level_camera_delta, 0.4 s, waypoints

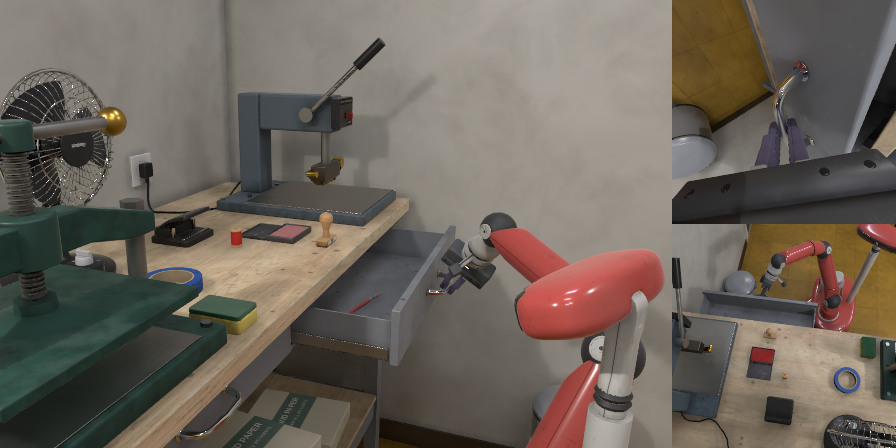R 275 528 1314, -33 78 53, -78 -54 31, 12. Camera 578, 0 27 96, 100 -1 0

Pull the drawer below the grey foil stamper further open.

R518501493500498499532
